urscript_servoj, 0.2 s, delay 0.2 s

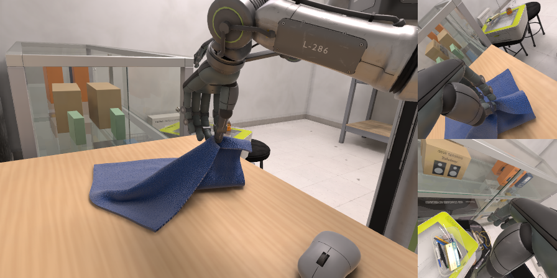R joints 24 42 92 39 -77 8, 688 -494 478, 0 0 -100, 100 0 0, 114, tips 18 -13 147, 25 124 148, 5 125 149, -15 125 145, -33 123 122. L joints 0 47 110 74 -76 -44, 467 417 402, 0 0 -100, -52 85 0, 0, tips 22 -51 146, 28 -68 150, 4 -63 148, -15 -61 145, -33 -63 130. Torso joints 806. Camera 371 958 577, 19 -93 -32, -98 -22 5
servoj([0.4147, 0.7317, 1.6014, 0.6723, -1.3492, 0.1423]) # right
rq_move(0) # right
set_thumb([0.018, -0.013, 0.147]) # right
set_index([0.025, 0.124, 0.148]) # right
set_middle([0.005, 0.125, 0.149]) # right
set_ring([-0.015, 0.125, 0.145]) # right
set_little([-0.033, 0.123, 0.122]) # right
servoj([0.0036, 0.8222, 1.9137, 1.2929, -1.3322, -0.7673]) # left
rq_move(255) # left
set_thumb([0.022, -0.051, 0.146]) # left
set_index([0.028, -0.068, 0.150]) # left
set_middle([0.004, -0.063, 0.148]) # left
set_ring([-0.015, -0.061, 0.145]) # left
set_little([-0.033, -0.063, 0.130]) # left
set_torso([0.806])

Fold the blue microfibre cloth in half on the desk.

servoj([0.4141, 0.7323, 1.6023, 0.6728, -1.3491, 0.1431]) # right
servoj([0.0697, 0.6213, 1.8607, 1.1165, -1.4141, -0.7940]) # left
set_thumb([0.022, -0.080, 0.131]) # left
set_index([0.024, -0.047, 0.140]) # left
set_middle([0.005, -0.056, 0.144]) # left
